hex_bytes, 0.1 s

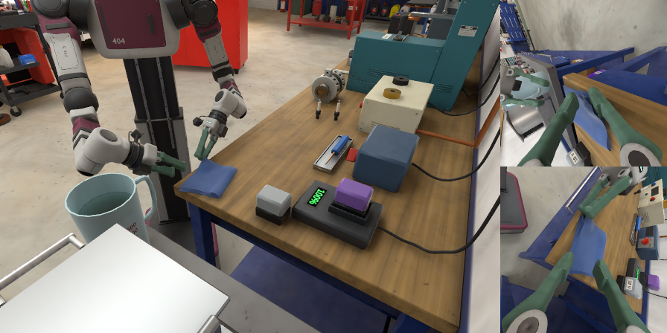R -214 504 675, 64 65 42, 77 -59 -25, 34. L -159 543 800, -36 62 -69, 21 78 59, 18. Camera 1453, 0 59 81, 100 0 0

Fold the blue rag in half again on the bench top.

800800800800800800A8E7F67FE7FF800800800D0E
